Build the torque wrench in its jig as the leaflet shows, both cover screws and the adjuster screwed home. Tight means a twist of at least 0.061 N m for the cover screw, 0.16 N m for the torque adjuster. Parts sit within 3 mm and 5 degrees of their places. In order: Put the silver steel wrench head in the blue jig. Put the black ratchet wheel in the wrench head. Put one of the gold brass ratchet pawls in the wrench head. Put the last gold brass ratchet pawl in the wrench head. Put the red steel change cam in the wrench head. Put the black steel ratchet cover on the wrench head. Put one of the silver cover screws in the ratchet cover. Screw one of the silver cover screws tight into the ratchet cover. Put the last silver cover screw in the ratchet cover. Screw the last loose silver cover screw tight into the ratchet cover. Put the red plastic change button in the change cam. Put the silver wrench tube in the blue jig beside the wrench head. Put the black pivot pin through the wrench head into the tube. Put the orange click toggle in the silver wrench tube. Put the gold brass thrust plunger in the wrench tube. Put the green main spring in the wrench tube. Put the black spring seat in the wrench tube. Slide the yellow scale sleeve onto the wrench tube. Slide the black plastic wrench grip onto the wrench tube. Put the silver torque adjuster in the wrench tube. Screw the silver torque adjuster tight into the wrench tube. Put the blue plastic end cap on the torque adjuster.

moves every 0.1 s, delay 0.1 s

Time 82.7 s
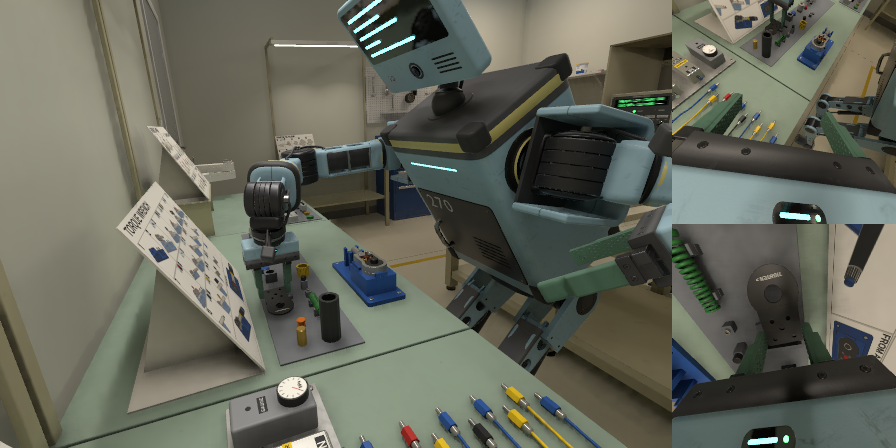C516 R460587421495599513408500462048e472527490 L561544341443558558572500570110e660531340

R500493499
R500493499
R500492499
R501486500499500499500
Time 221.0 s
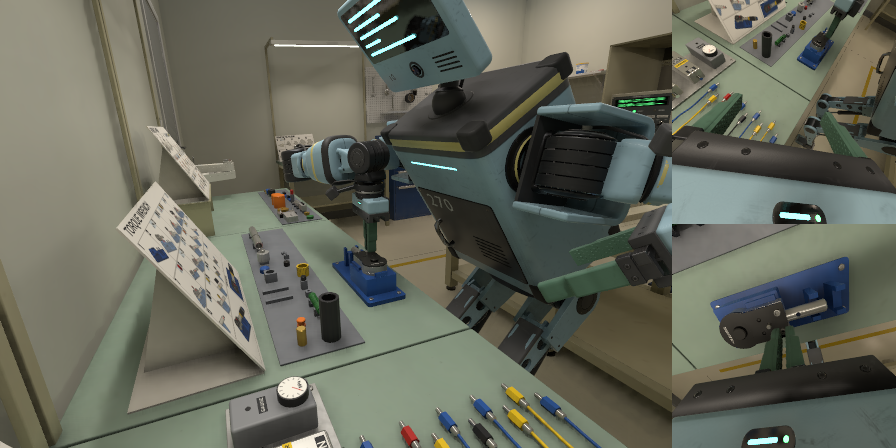C516 R515573442500600501480499598007e470527503 L561544341443558558572500570110e660531340

R500501499500536501500
R500501500500525501500
R500501500500513500500
hold
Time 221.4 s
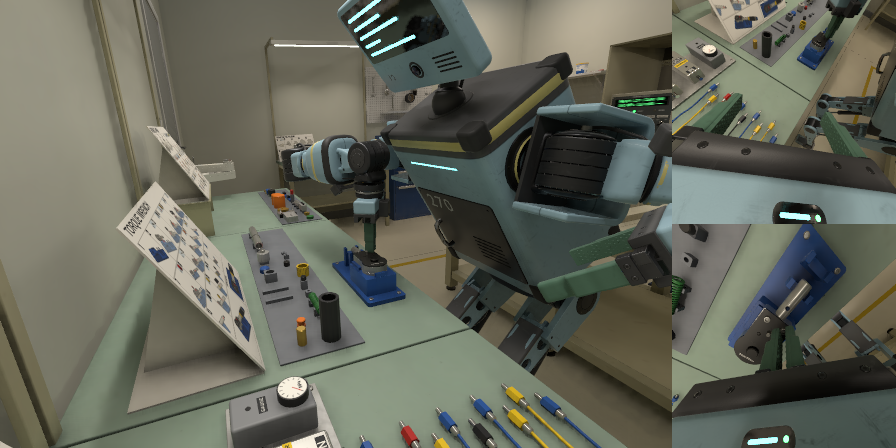C516 R515573441499600501534500594007e470527502 L561544341443558558572500570110e660531340

hold
R500501501500500500514
R500501501500500500504
R500499500
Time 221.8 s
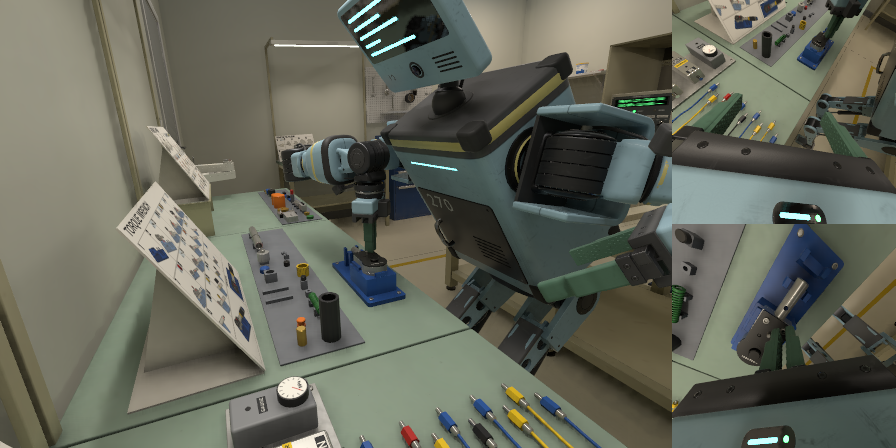C516 R515573441499600501538500593014e470527502 L561544341443558558572500570110e660531340

R500496499
R500493500500498500500
R500494500500490500500
R500497500500480500500
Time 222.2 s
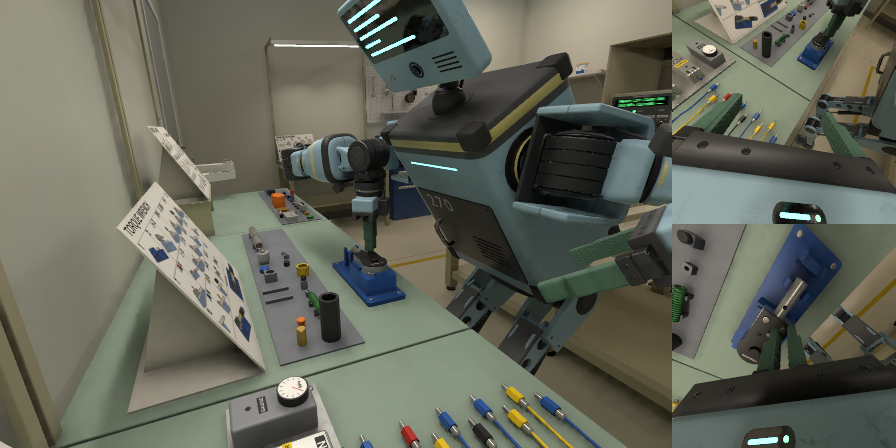C516 R515572441499600501537500593011e470526502 L561544341443558558572500570110e660531340

R501499501500468499500
R501500502501459499500
R500500502501455500500
R499500501500455500500e500498502
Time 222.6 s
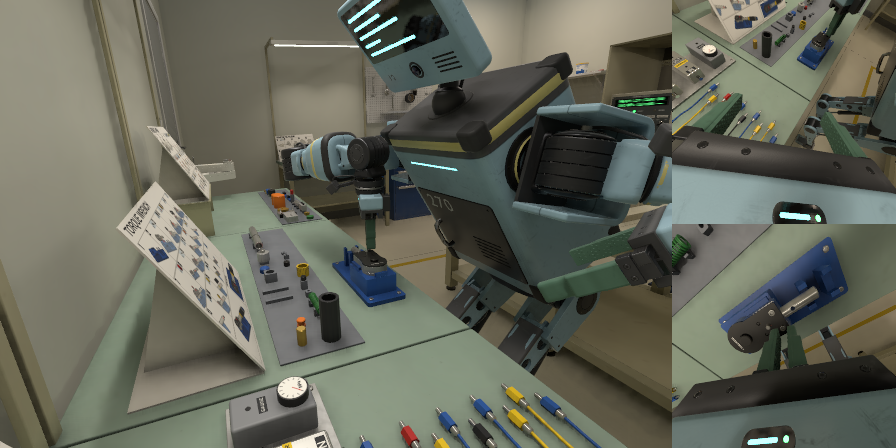C516 R515571442500600501492499600011e470526502 L561544341443558558572500570110e660531340

R499500501500455499500
R499500502500455499500
R499501501500454500500
R499500501500454500500
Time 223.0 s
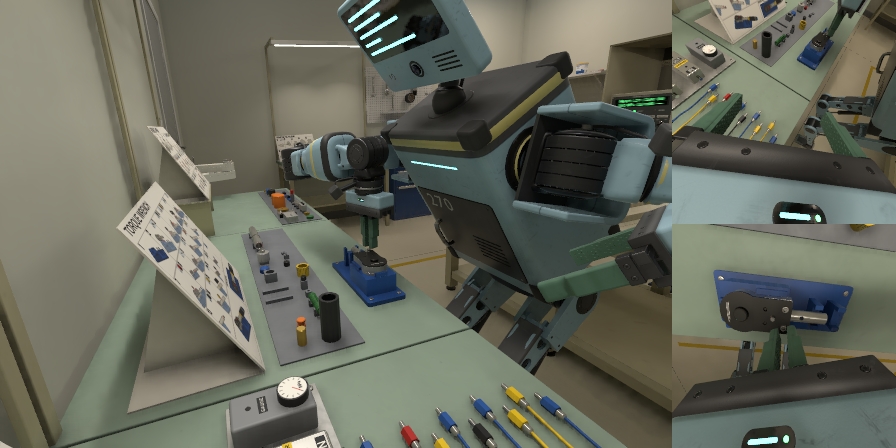C516 R515571442500600501430499571011e470526503 L561544341443558559572500570110e660530340

R499500501500455499500
R498500501500455499500
R498500500500455500500
R498500499500455500500e499498500
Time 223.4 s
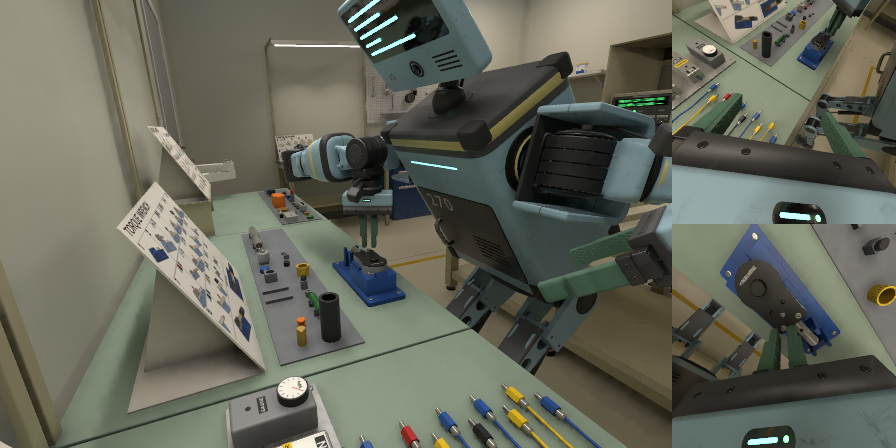C516 R514571443500600501400500509011e470528504 L561544341443558558572500570110e661530340

R498500499500454500500e499498500
R498500500500454500500e500500501
R499499500500455499500e501500500
R499500499501457499500e500501500
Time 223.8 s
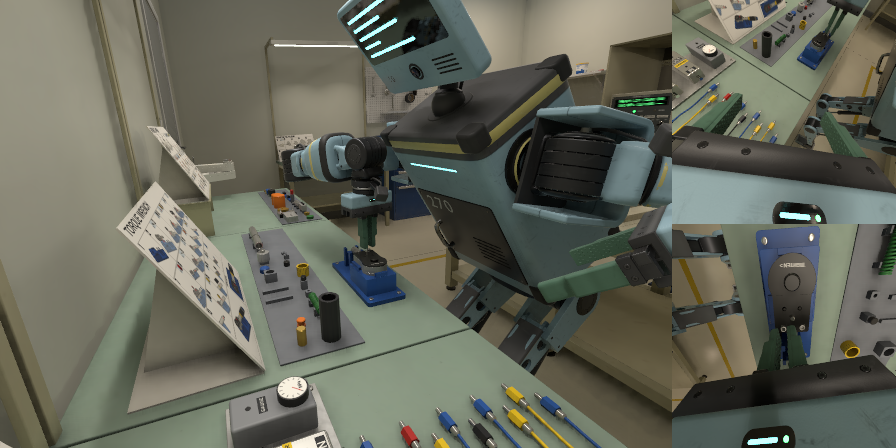C516 R513571442499600501418500443011e470527504 L561544341443558558572500570110e660531340

R499501498500465500500
R500500498500474500500
R500500499500486500500
R500500500500496500500
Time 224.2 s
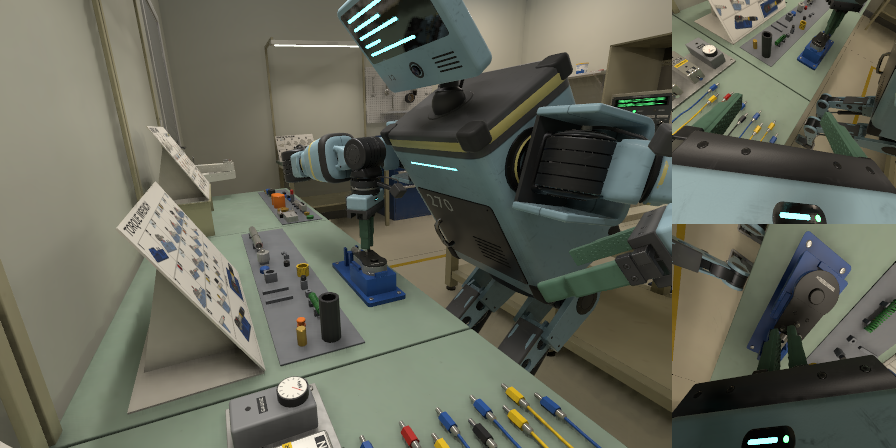C516 R513571442500600501459501409011e470528504 L561544341443558558572500570110e660531340

R500500500
hold
hold
R500502500
R500504500
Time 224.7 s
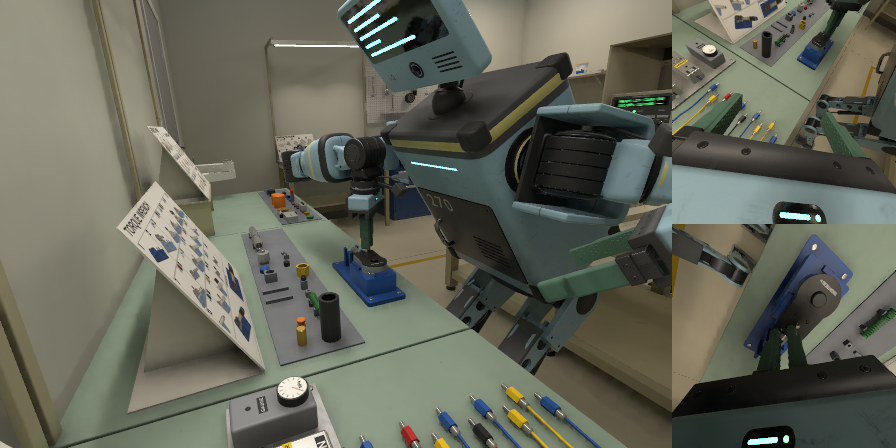C516 R513571442500600501463501407011e470528504 L561544341443558558572500570110e660531340

R499504500
R499504501
hold
R500502501
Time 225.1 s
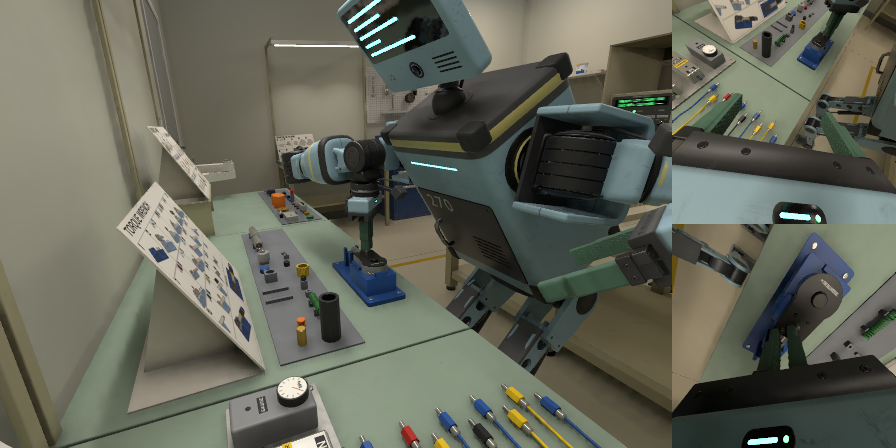C516 R513572442499600501462501407011e470529504 L561544341443558558572500570110e660531340

R500501500
hold
hold
R500500500500500500489
hold
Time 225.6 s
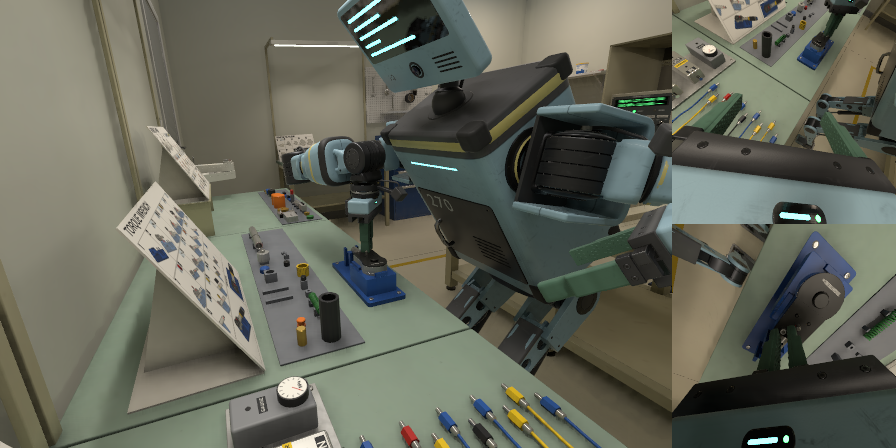C516 R513573442500600501462501407011e470529504 L561544341443558558572500570110e660531340

hold
hold
R500500500500502500500
R500500500500510500500
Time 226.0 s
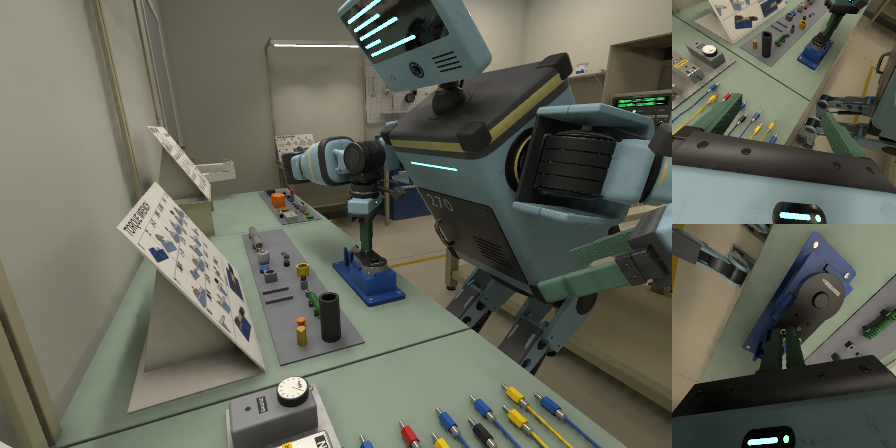C516 R513573442500600501462501407007e470529504 L561544341443558558572500570110e660531340

R500499501500519500500
R500500501500531500500
R501500501500541501500
R501500501500545501500e500498500
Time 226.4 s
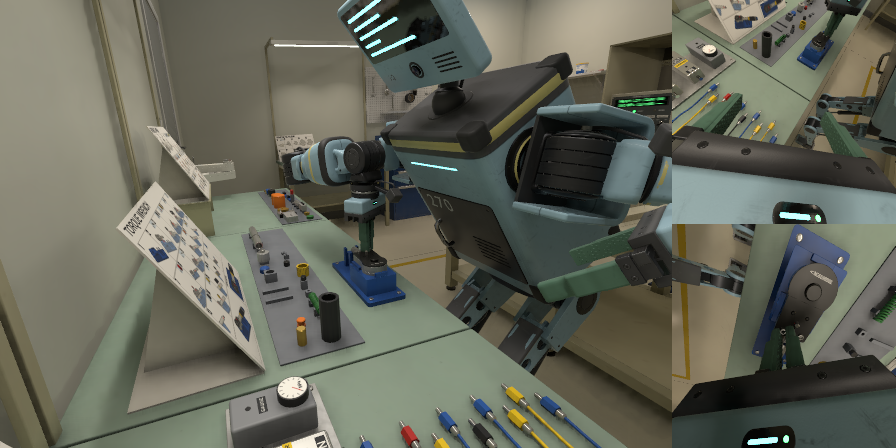C516 R513573442500600501437501422007e470530504 L561544341443558558572500570110e660531340

R501500500500545500500e500497500
R502500500499545500500
R502500500499546501500
R502501500500546501500
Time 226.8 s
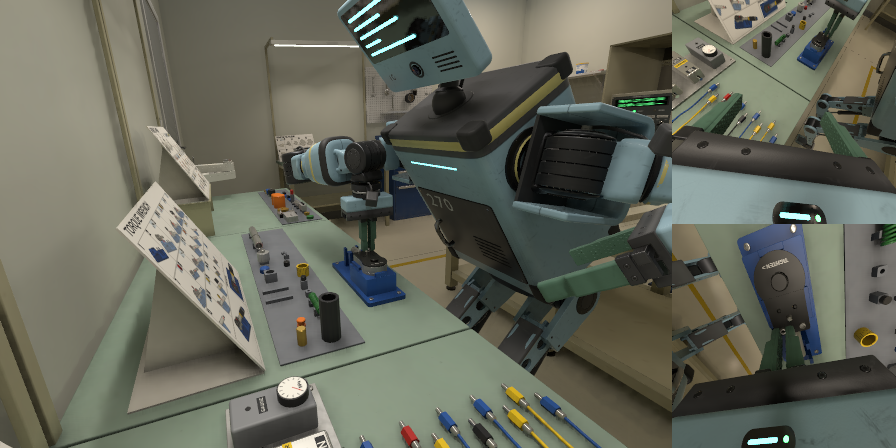C516 R514573443500600501402500480007e470529504 L561544341443558558572500570110e660531340

R502501499500545500500
R502501499500545500500
R502501499500545500500e500498497
R502501498500545501500
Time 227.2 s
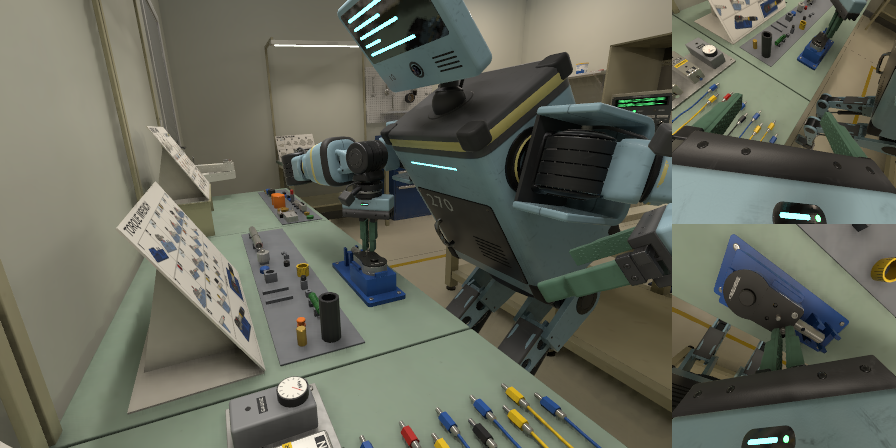C516 R515573442500600501412499548007e470530504 L561544341443558558572500570110e660531340

R501500498500546501500
R501500498500546500500
R500500498499545500500
R500500498499545501500
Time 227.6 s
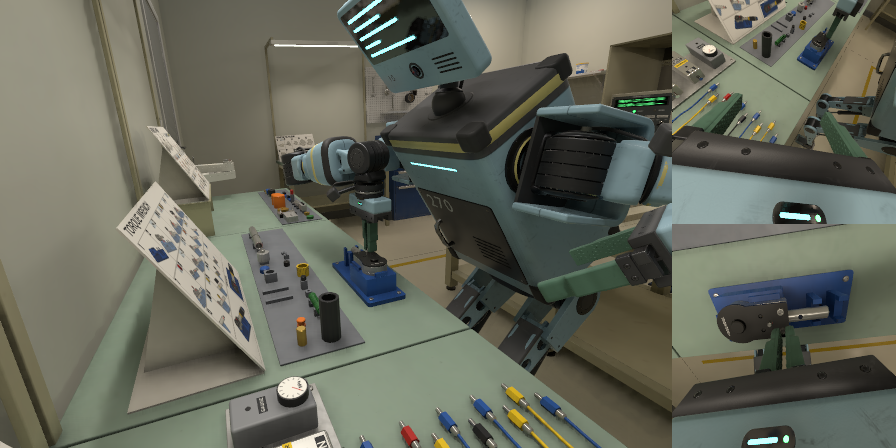C516 R515573442500600501464499593007e470530502 L561544341443558558572500570110e660531340

R500500498500544501500
R500501498500536500500
R500501499500525500500
R500501499500513500500
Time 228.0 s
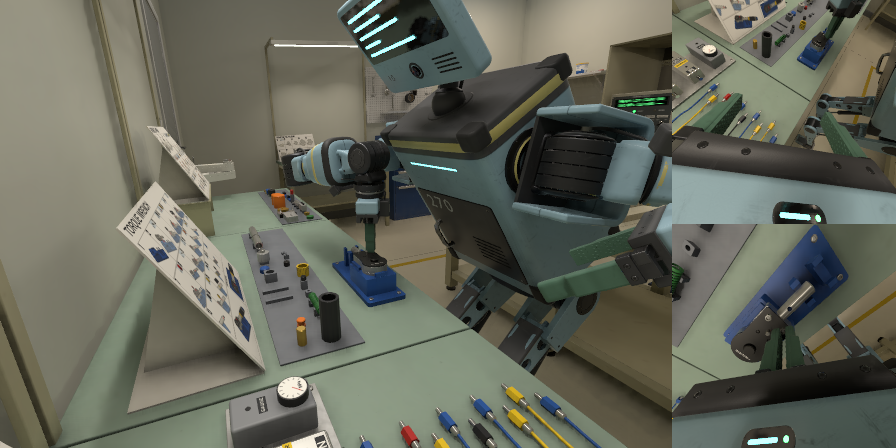C516 R515573441499600501526499597007e470530502 L561544341443558558572500570110e660531340

hold
R501501500500501500500
hold
hold
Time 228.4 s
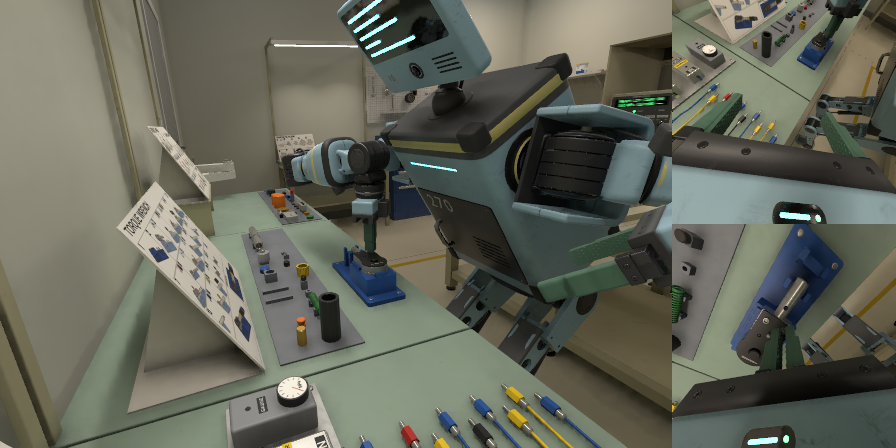C516 R515573441499600501538499592007e470530501 L561544341443558558572500570110e660531340

R501501500500499500515
R501501500500499499504
R500500500e500496502
R499497498e499490501
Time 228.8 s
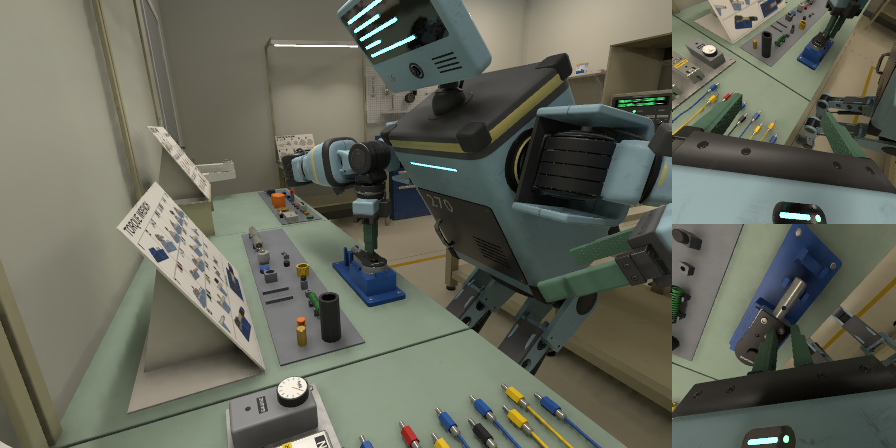C516 R516573441499600501538499593020e470530502 L561544341443558558572500570110e660531340

R499493499500498500500e499485501
R499494500500490500500e499484501
R500497501500480500500e499490502
R500499502500468500500e500498502
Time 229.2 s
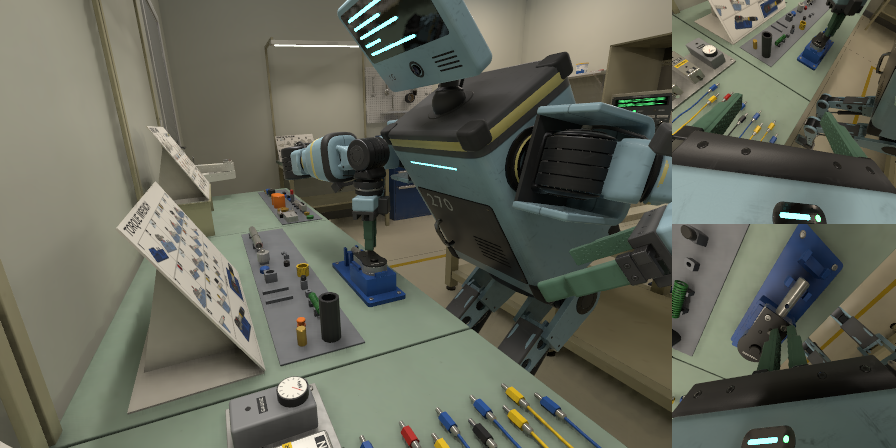C516 R515571441500600501531499595011e470525502 L561544341443558558572500570110e660531340

R500499502500459500500e500501502
R500500502500456499500e500502502
R500500502500455499500e500502502
R499500502500454500500e500501502
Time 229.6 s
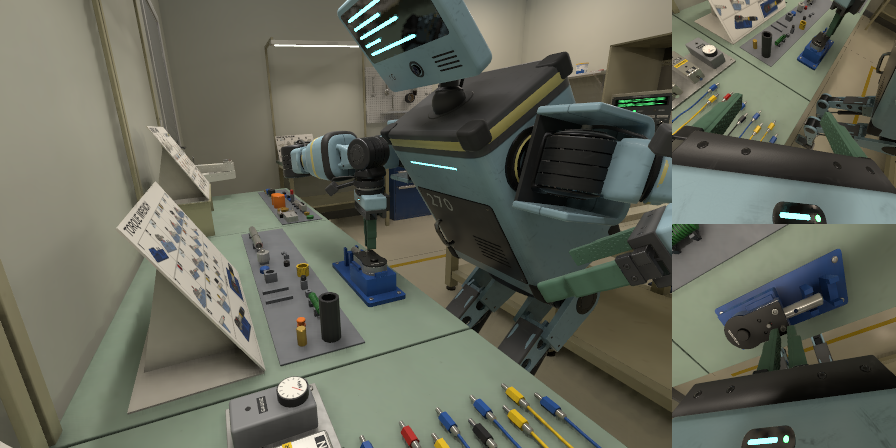C516 R515571442500600501475499597011e470525503 L561544341443558558572500570110e660530340

R499500501500454500500
R499500501500455500500
R498500501500455499500
R498500501500455499500
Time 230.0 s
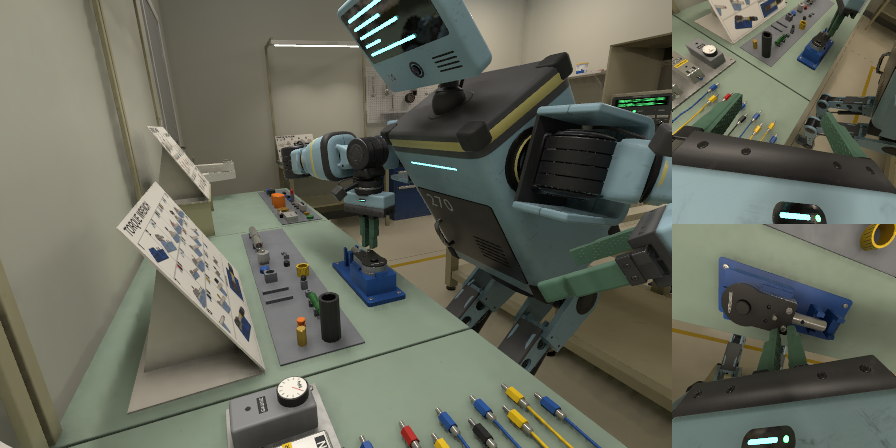C516 R515571442499600501418499558011e470525503 L561544341443558558572500570110e660531340

R499500501500455500500
R499500500500454500500
R498500499500454500500e500498501
R497500499500455500500
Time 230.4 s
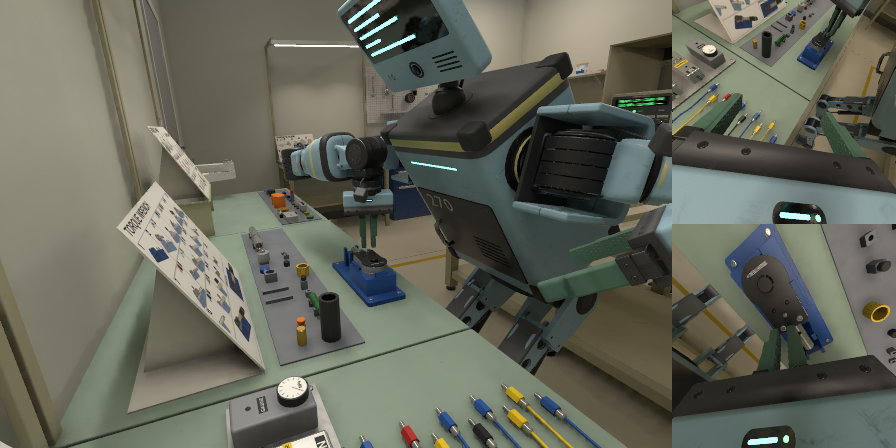C516 R514571442500600501400500492011e470527504 L561544341443558558572500570110e660531340

R498500499501455500500
R499500499501455499500
R499500499500456499500
R499500499500464500500
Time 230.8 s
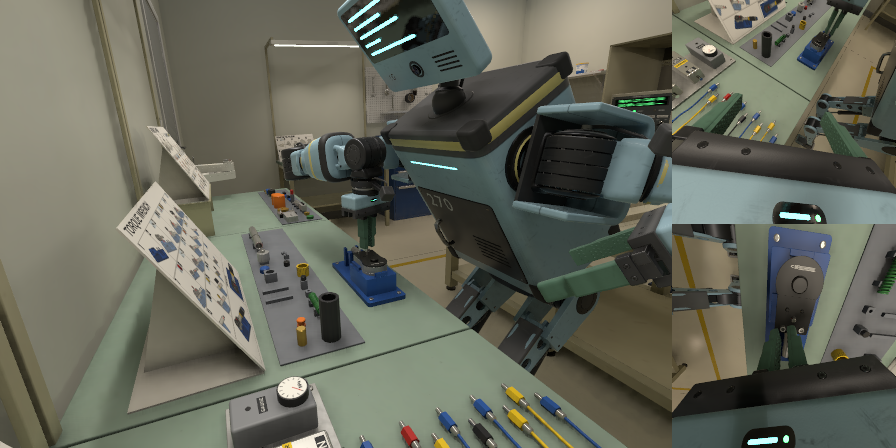C516 R513571442500600501429501430011e470526504 L561544341443558559572500570110e660530340

R500500499500475500500
R500500499500487500500
R500500500500496500500
hold
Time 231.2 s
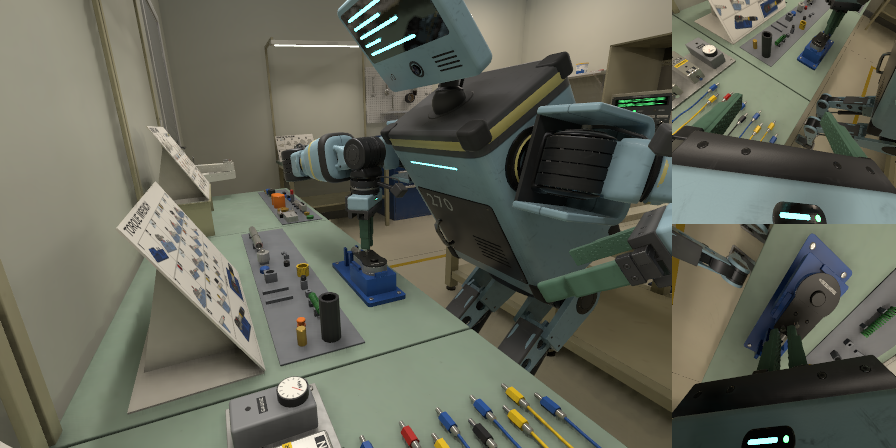C516 R513571442499600501462501408011e470527504 L561544341443558558572500570110e660530340

hold
R500502500
R500504500
R500505500
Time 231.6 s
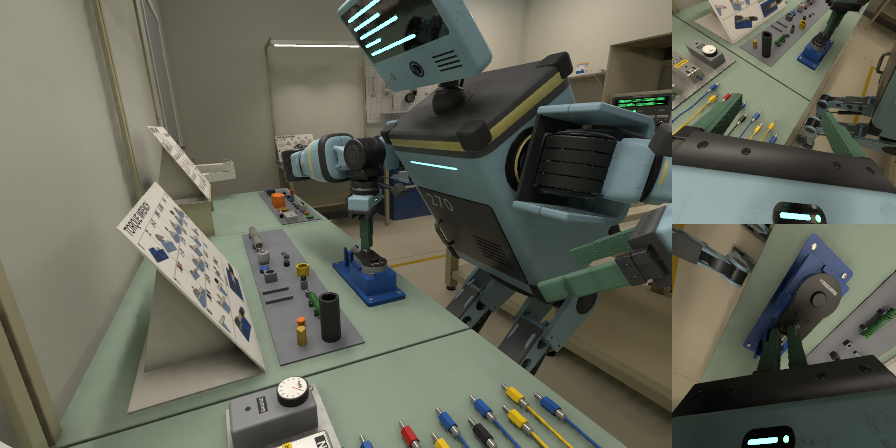C516 R513571442499600501462501407011e470527504 L561544341443558558572500570110e660530340

R500504500
R500503500
hold
hold
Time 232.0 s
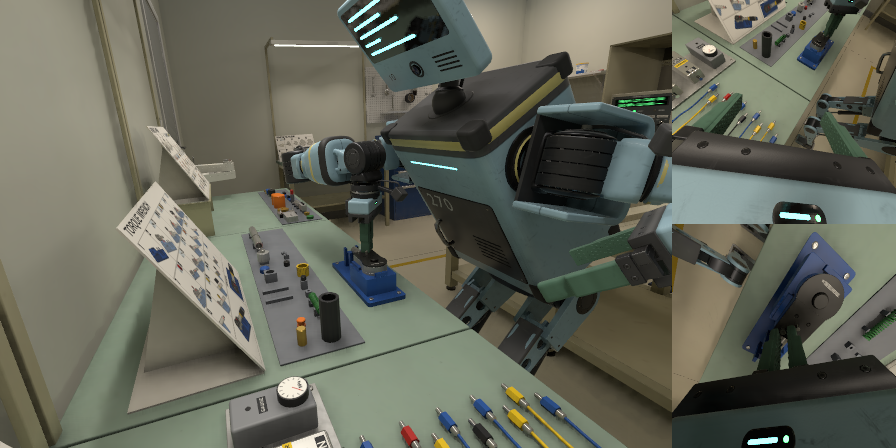C516 R513573442499600501462501407011e470528504 L561544341443558558572500570110e660530340

hold
hold
R500500500500500500489
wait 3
R500500500500501500500
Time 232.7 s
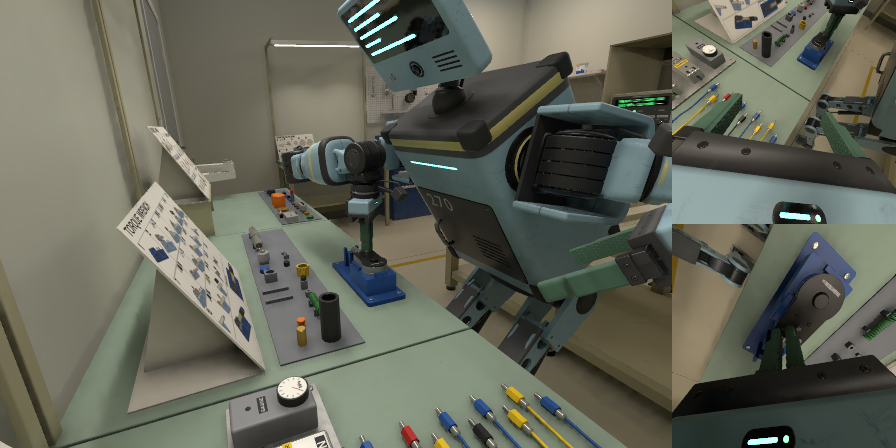C516 R513573442499600501462501407007e470529504 L561544341443558558572500570110e660530340

R500500500500509500500
R500500500500520500500
R501500501500532500500e499497501
R501500501500541501500
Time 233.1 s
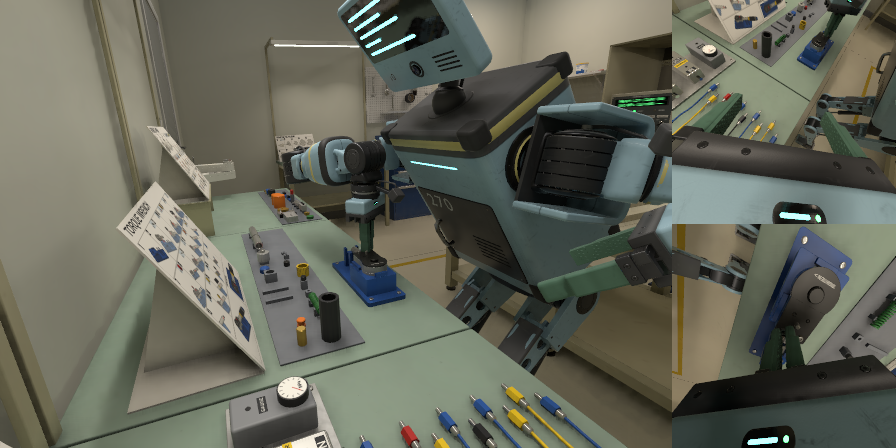C516 R513573442500600501443501418007e470529504 L561544341443558558572500570110e660530340

R501500501500544501500
R501500501499545501500
R502500501499546500500
R502500501500546500500
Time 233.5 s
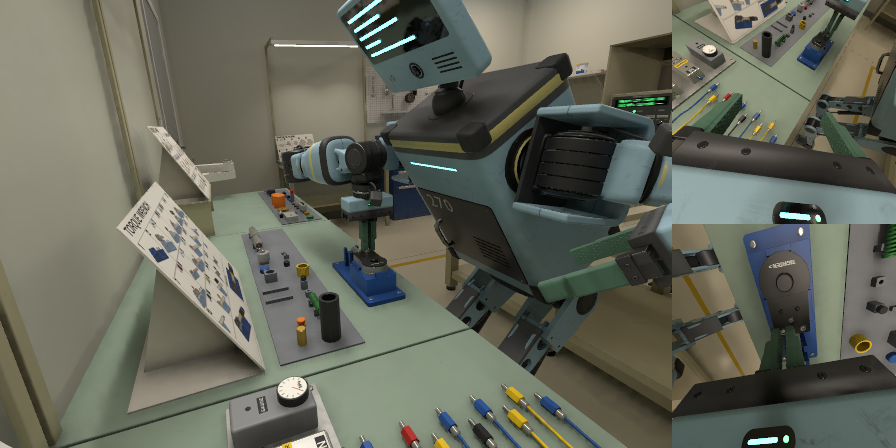C516 R514573442499600501404500472007e470528504 L561544341443558558572500570110e660531340

R502500501500545500500
R502500500500545500500e500497499
R502500500500545500500
R502500500500546501500
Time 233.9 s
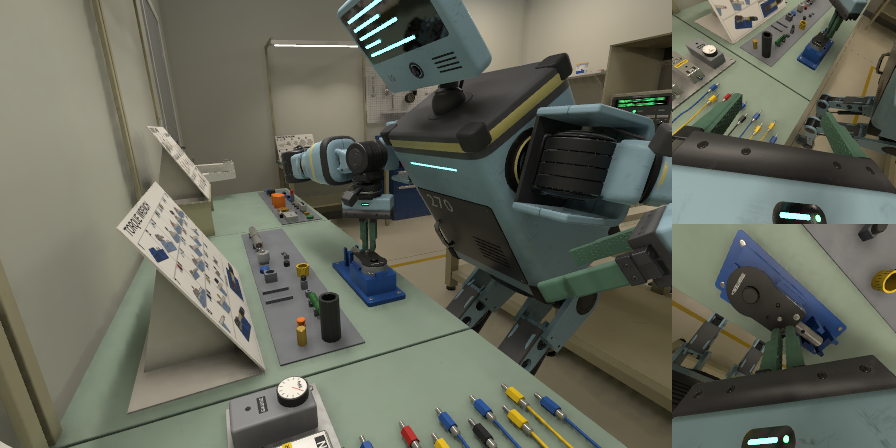C516 R514573442500600500408500540007e470528504 L561544341443558558572500570110e660531340

R502500499500546501500
R501500499500545500500
R501500499500545500500
R501500499500546500500e500498498
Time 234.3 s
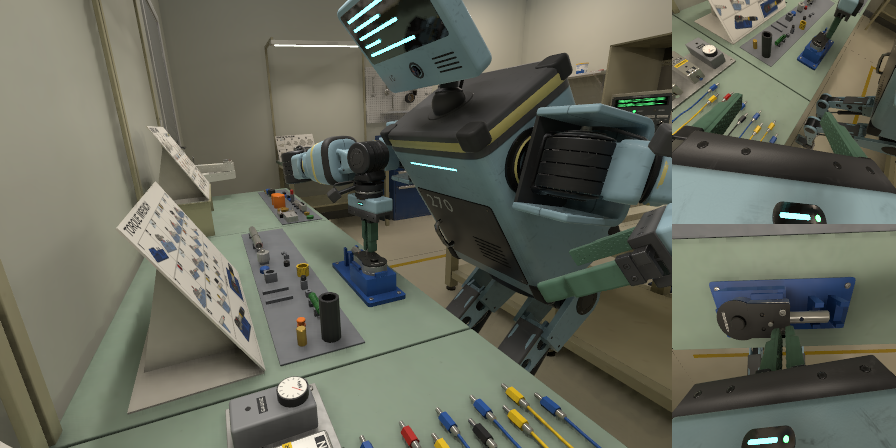C516 R515573442499600501456499590007e470528503 L561544341443558558572500570110e660531340

R500500498500545500500e500497498
R500500498500543500500e500499498
R500500498500536500500
R500500499500526500500
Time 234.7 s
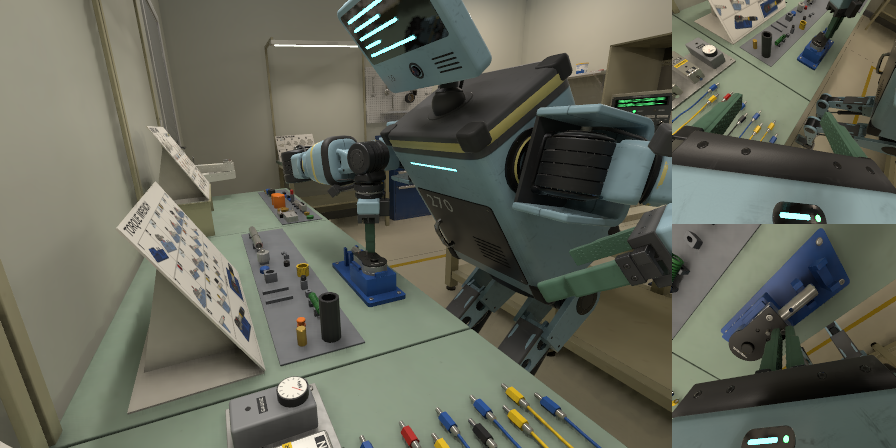C516 R515573441500600501520499598007e470528502 L561544341443558558572500570110e660531340

R500500499500514500500
hold
hold
R500500500500500500514
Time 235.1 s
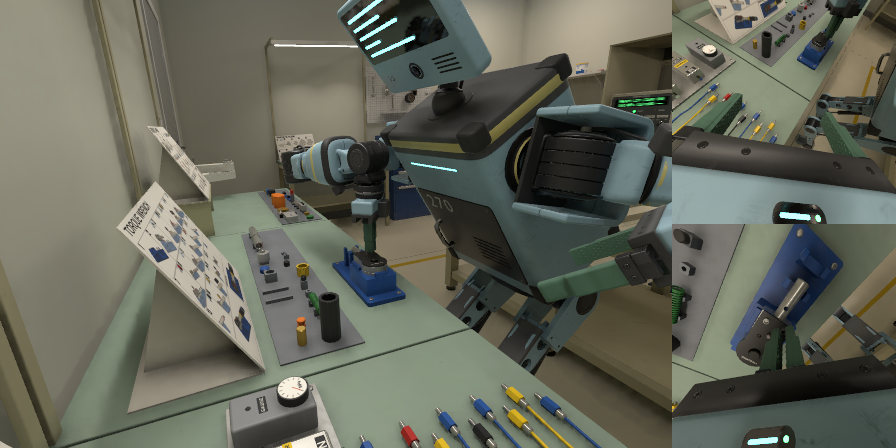C516 R515573441500600501538499593007e470528502 L561544341443558558572500570110e660531340

R500500500500500500504
R500499500
R500496500
R500494500500498500500
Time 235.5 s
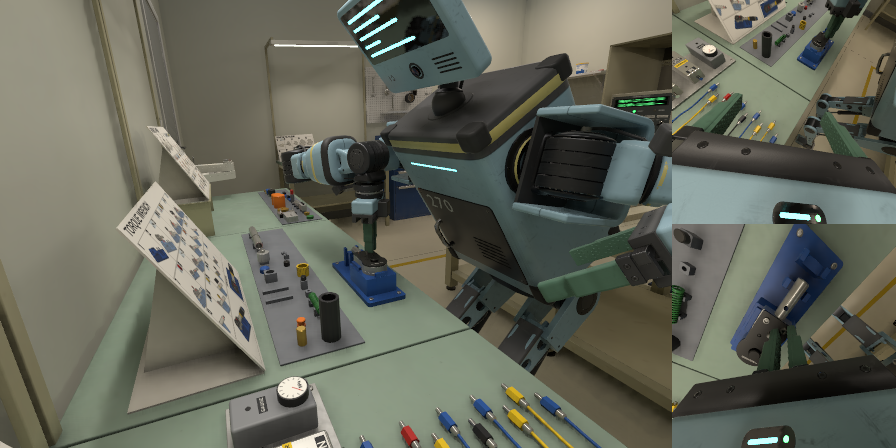C516 R515573441500600501538499593011e470528502 L561544341443558558572500570110e660531340

R500495500500490500500
R501497501500480500500
R501499502500468500500
R500500502500459500500
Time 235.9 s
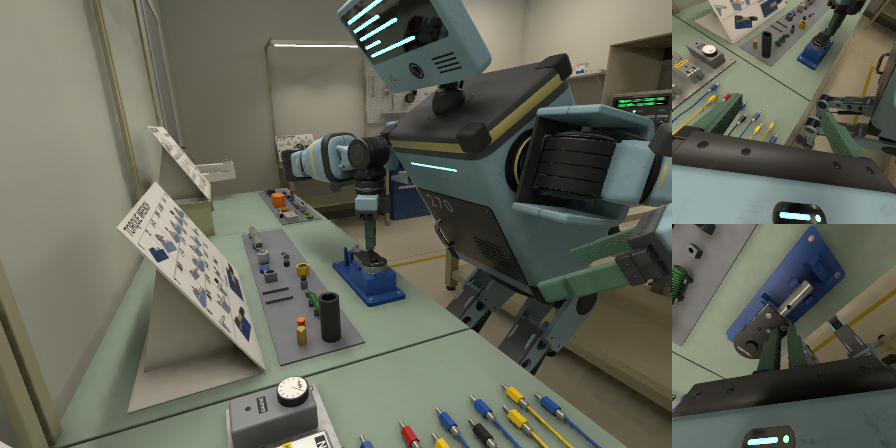C516 R515571441500600501516499599011e470527502 L561544341443558558572500570110e660531340

R500500502500456500500
R500500502500455499500e500498502
R499500501500454499500
R498500501500455500500
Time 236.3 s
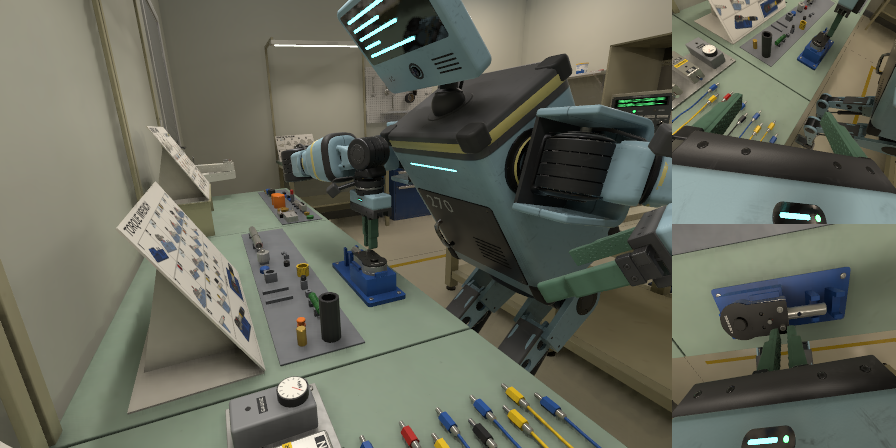C516 R515571442500600501451499587011e470527503 L561544341443558558572500570110e660531340

R498500501500455500500
R499500501501455500500
R498500501500455500500
R498500500500454499500
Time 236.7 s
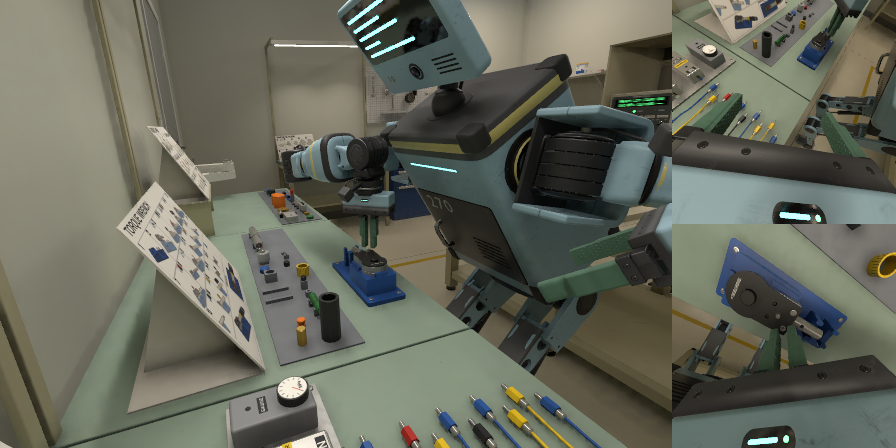C516 R514571443499600501406499535011e470528503 L561544341443558558572500570110e660531340

R498500500500454499500e500498502
R498500500500455500500e501497501
R499500499500455500500e500494501
R499500499500454499500e500486501
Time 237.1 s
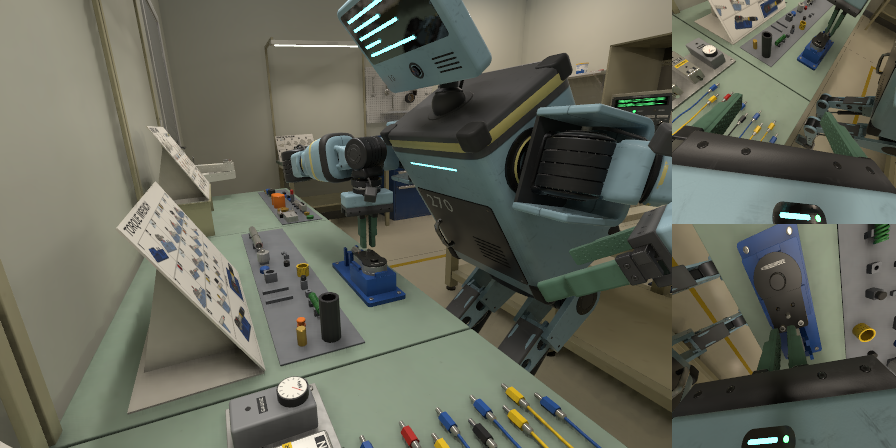C516 R514571442499600501406500466011e470528504 L561544341443558558572501570110e660531340

R498500499501455499500e499489501
R498500499500457500500e500497500
R499501499500464500500e500501500
R499500500500474500500
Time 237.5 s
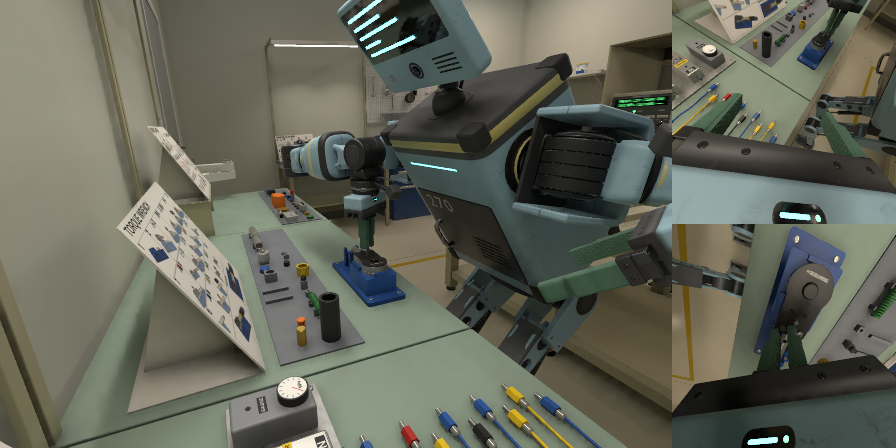C516 R513571442499600501447500415011e469524504 L561544341443558558572500570110e660531340

R500500500500486500500
hold
hold
R500502500
